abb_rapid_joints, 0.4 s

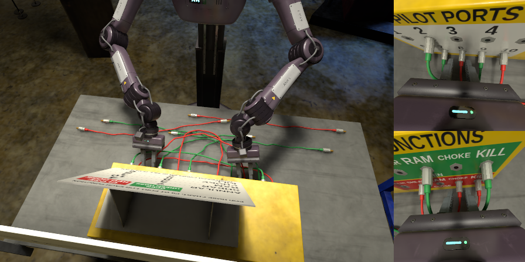R joints 36 30 -53 79 -21 -48 -107, 656 -154 101, 64 1 -77, 1 -100 0, 27. L joints 48 33 -64 74 -37 -57 -93, 656 217 105, 56 23 -80, 5 -97 -24, 27. Torso joints 868. Base. Camera 1023 102 956, -54 -9 -84, -15 99 -1
T_ROB_R: MoveAbsJ [35.6,30.2,-53.0,78.5,-21.3,-48.4,-106.6], vmax, fine, tool0;
T_ROB_R: g_MoveTo 27.1;
T_ROB_L: MoveAbsJ [47.5,32.5,-64.0,73.9,-36.5,-56.6,-92.8], vmax, fine, tool0;
T_ROB_L: g_MoveTo 27.4;
Set_torso [868.5];
Set_base [0.0,0.0,0.0];

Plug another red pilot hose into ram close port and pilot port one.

T_ROB_R: MoveAbsJ [31.3,33.3,-50.1,91.5,-23.8,-59.5,-99.8], vmax, fine, tool0;
T_ROB_R: g_MoveTo 31.1;
T_ROB_L: MoveAbsJ [36.6,35.9,-39.5,91.8,-67.2,-71.3,-71.6], vmax, fine, tool0;
T_ROB_L: g_MoveTo 31.4;
